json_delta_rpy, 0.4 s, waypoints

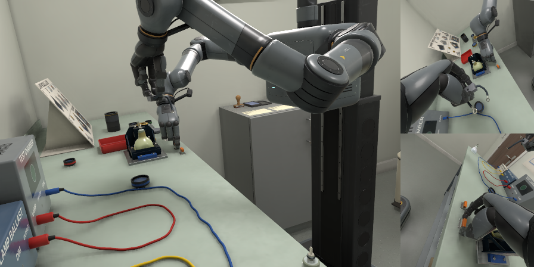R 481 -171 21, 0 -1 -100, 36 93 -1, 12, tips 17 25 124, 25 63 125, 6 45 63, -14 43 56. L 585 48 227, 0 1 -100, -17 98 1, 15, tips 17 -31 123, 25 -62 125, 6 -62 124, -14 -43 56. Base. Camera 794 788 322, -38 -89 -26, -90 42 -10

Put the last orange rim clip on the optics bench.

{"right": {"position": {"x": 0.0, "y": 0.0, "z": 0.2}, "rotation": {"roll": 0.5, "pitch": -0.1, "yaw": -0.5}, "grip": 0.21, "thumb": {"thumb_x": 0.1, "thumb_y": -3.1, "thumb_z": 0.0}, "index": {"index_x": 1.0, "index_y": 8.0, "index_z": 0.0}, "middle": {"middle_x": 0.0, "middle_y": 0.7, "middle_z": 7.6}, "ring": {"ring_x": 0.0, "ring_y": -1.0, "ring_z": 5.0}}, "left": {"position": {"x": 0.3, "y": 0.1, "z": 0.0}, "grip": 0.01, "thumb": {"thumb_x": 2.6, "thumb_y": -19.3, "thumb_z": -6.1}, "index": {"index_x": -1.0, "index_y": 11.7, "index_z": -3.5}, "middle": {"middle_x": 0.0, "middle_y": 7.2, "middle_z": -3.3}, "ring": {"ring_x": 0.1, "ring_y": -0.1, "ring_z": 0.4}}}
